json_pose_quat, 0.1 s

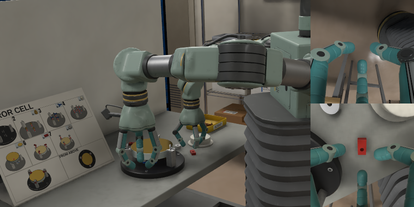R 354 -264 36, 0 0 -100, -93 37 0, 46, tips 0 -37 139, 25 14 133, -24 14 133. L 533 263 211, 0 0 -100, 0 -100 0, 29, tips 0 23 146, 20 -11 147, -19 -11 147. Base. Camera 491 1294 647, 0 -96 -27, -100 2 -6
{"right": {"position": [0.354, -0.264, 0.036], "rotation": [0.001, -0.561, 0.828, 0.002], "gripper": 0.046, "thumb": [0.000, -0.037, 0.139], "index": [0.025, 0.014, 0.133], "middle": [-0.024, 0.014, 0.133]}, "left": {"position": [0.533, 0.263, 0.211], "rotation": [0.001, 1.000, 0.000, -0.001], "gripper": 0.029, "thumb": [0.000, 0.023, 0.146], "index": [0.020, -0.011, 0.147], "middle": [-0.019, -0.011, 0.147]}, "base": [0.000, 0.000, 0.000]}

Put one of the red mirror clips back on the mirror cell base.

{"right": {"position": [0.355, -0.264, 0.036], "rotation": [0.001, -0.562, 0.827, 0.002], "gripper": 0.037, "thumb": [0.000, -0.027, 0.133], "index": [0.023, 0.013, 0.133], "middle": [-0.023, 0.013, 0.133]}, "left": {"position": [0.534, 0.263, 0.210], "gripper": 0.030, "middle": [-0.020, -0.011, 0.147]}}
